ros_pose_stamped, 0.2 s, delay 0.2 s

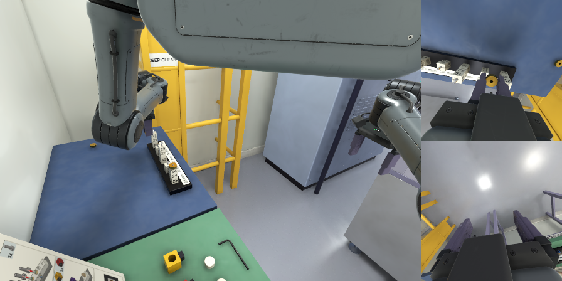R 300 -341 186, 0 0 -100, -87 -50 0, 94. L 355 446 135, 1 1 -100, 73 69 1, 26. Base. Camera -324 13 538, 84 20 -50, 25 -97 3
right_pose: {position: {x: 0.3003, y: -0.3409, z: 0.1864}, orientation: {x: -0.866, y: 0.500, z: 0.000, w: 0.001}}
right_gripper: {position: 0.0940}
left_pose: {position: {x: 0.3545, y: 0.4460, z: 0.1352}, orientation: {x: 0.396, y: 0.918, z: 0.005, w: 0.001}}
left_gripper: {position: 0.0260}
base: {forward: 0.0000, left: 0.0000, turn_left: 0.000}

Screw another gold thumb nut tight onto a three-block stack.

right_pose: {position: {x: 0.3004, y: -0.3407, z: 0.1865}, orientation: {x: -0.866, y: 0.500, z: 0.000, w: 0.001}}
left_pose: {position: {x: 0.3214, y: 0.3818, z: 0.1523}, orientation: {x: 0.318, y: 0.948, z: 0.003, w: 0.001}}
left_gripper: {position: 0.0000}
base: {forward: 0.0002, left: -0.0002, turn_left: 0.000}
